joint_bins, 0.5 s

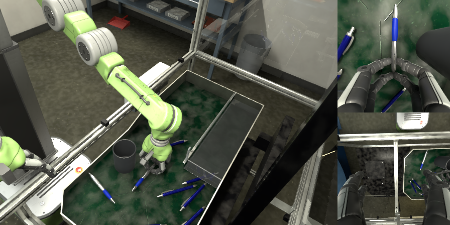R joints 9 25 90 4 105 164 6, 572 -276 1108, 0 0 -100, 0 100 0, 126, tips 18 -74 147, 18 74 147, -18 74 147, -18 -74 147. L joints -10 63 0 20 34 -104 43, 670 87 852, -7 0 -100, -100 -1 7, 7, tips 18 12 147, 18 -12 146, -18 -5 145, -18 5 145. Torso joints 714. Camera 906 -329 1593, -32 63 -71, 83 54 11

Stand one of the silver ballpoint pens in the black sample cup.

128 128 128 128 128 128 128 255 128 128 128 128 128 128 128 128 128 128 128 128 128 114 143 133 132 119 132 0 128 128 127 128 128 128 128 127 129 128 130 129 128
